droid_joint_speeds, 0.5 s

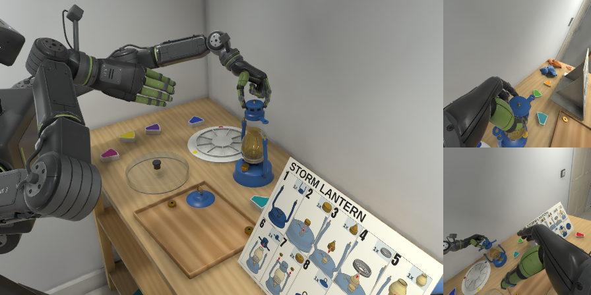R joints 118 34 -61 127 -105 93 -43, 379 -5 452, 34 73 -60, 91 -41 2, 96, tips 15 -12 123, 21 106 124, 4 106 125, -13 107 122, -28 104 102. L joints 91 46 -75 55 115 -61 13, 657 264 252, -5 -66 -75, -100 8 0, 30, tips 14 -16 124, 15 -76 125, 6 -45 63, -10 -43 56, -22 -41 51. Torso joints 361. Base. Camera 482 -962 870, 5 85 -53, 100 -7 -2

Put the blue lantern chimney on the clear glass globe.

[0.00, 0.00, 0.00, 0.00, 0.00, 0.00, 0.00, 0.00, 0.000, 0.000, 0.000, 0.000, 0.000, 0.000, 0.000, 0.000, 0.000, 0.000, 0.000, 0.000, 0.000, 0.000, 0.000, -0.08, -0.01, 0.02, -0.01, 0.00, 0.05, -0.05, 0.85, 0.000, 0.000, 0.000, 0.000, 0.000, 0.000, 0.000, 0.000, 0.000, 0.000, 0.000, 0.000, 0.000, 0.000, 0.000, 0.000, 0.000, 0.000, 0.000]
